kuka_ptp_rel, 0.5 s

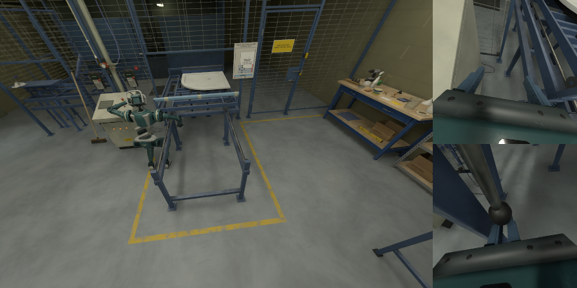R joints 50 42 -109 56 -121 -23 20, 553 -279 450, 70 47 -54, 55 -84 -1, 11. L joints 109 72 -80 136 -115 80 65, 455 257 970, 82 -1 -57, 0 -100 2, 85. Torso joints 188. Base. Camera -1708 -1097 2012, 74 4 -67, 2 -100 -3

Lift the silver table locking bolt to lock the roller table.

R: PTP_REL {A1 -3.85, A2 7.45, A3 1.71, A4 6.59, A5 1.06, A6 -3.17, A7 -5.10}
R: GRIP(33.1)
